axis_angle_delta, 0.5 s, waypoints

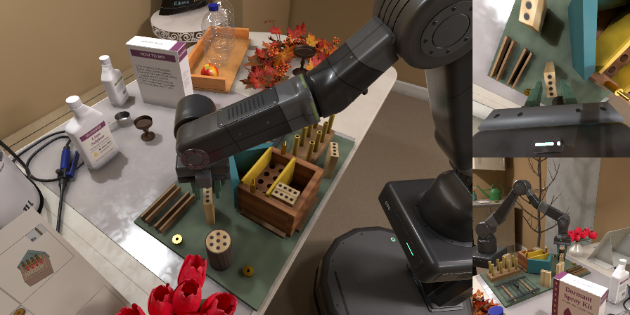R 662 -62 112, 0 0 -100, -100 -1 0, 36. Camera 610 354 671, -3 -69 -73, -100 7 -2

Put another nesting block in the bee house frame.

position: 0.0 0.0 0.0; gripper: 0.0
